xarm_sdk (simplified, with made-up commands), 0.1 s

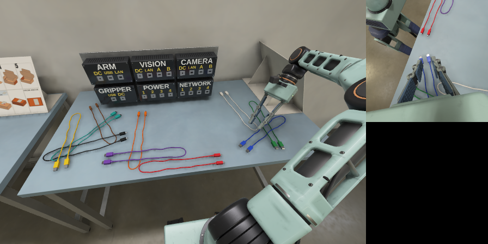R 406 -254 123, -30 50 -81, 86 52 0, 29. Base. Head -8 45. Camera 0 124 578, 70 -10 -71, -14 -99 0
arm.set_servo_cartesian([406.3, -253.6, 122.5, 179.9, -35.4, 121.2])
arm.set_gripper_position(179)
base.move(0.0, 0.0, 0.0)
head.move(-8.0, 45.1)

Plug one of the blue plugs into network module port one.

arm.set_servo_cartesian([406.3, -253.6, 111.5, 179.9, -35.4, 121.2])
arm.set_gripper_position(183)
base.move(0.3, 0.2, 0.0)
head.move(-8.0, 45.2)
